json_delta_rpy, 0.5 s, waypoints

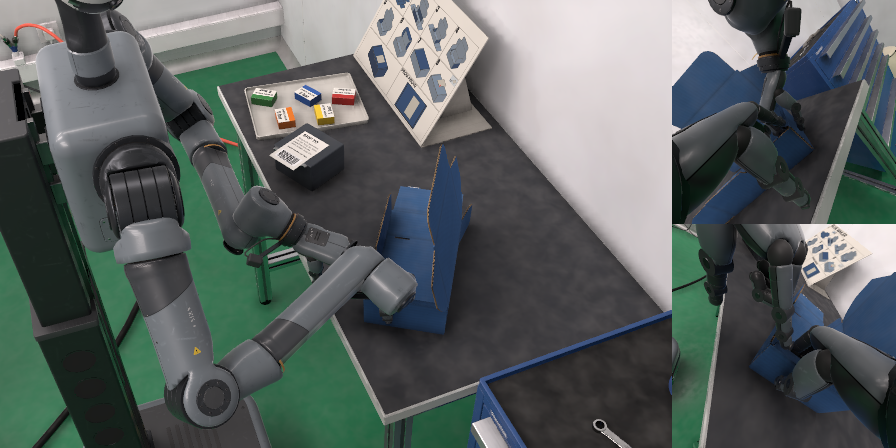R 458 -217 36, 0 -1 -100, 53 85 0, 4, tips 16 38 122, 25 59 124, 6 59 124, -14 59 120. L 396 -151 73, 32 -16 -93, -74 58 -35, 70, tips 17 13 122, 29 -104 124, 6 -44 75, -13 -40 67. Base. Camera 51 -1138 1271, 22 67 -70, 94 -33 -2

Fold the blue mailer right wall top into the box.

{"right": {"position": {"x": 0.7, "y": -0.7, "z": -5.0}, "rotation": {"roll": 0.1, "pitch": 0.4, "yaw": -0.2}, "grip": 0.00, "thumb": {"thumb_x": 3.3, "thumb_y": 15.1, "thumb_z": -5.2}, "index": {"index_x": 0.0, "index_y": -7.4, "index_z": -3.0}, "middle": {"middle_x": 0.0, "middle_y": -4.3, "middle_z": -2.1}, "ring": {"ring_x": 0.0, "ring_y": -1.9, "ring_z": -0.3}}, "left": {"position": {"x": 0.8, "y": -0.4, "z": -12.5}, "rotation": {"roll": 0.6, "pitch": 0.5, "yaw": -0.1}, "grip": 0.75, "thumb": {"thumb_x": 0.0, "thumb_y": 0.2, "thumb_z": -0.4}, "index": {"index_x": 0.8, "index_y": -3.2, "index_z": -1.4}, "middle": {"middle_x": 0.0, "middle_y": 0.0, "middle_z": -0.1}, "ring": {"ring_x": 0.2, "ring_y": 0.4, "ring_z": 0.1}}}
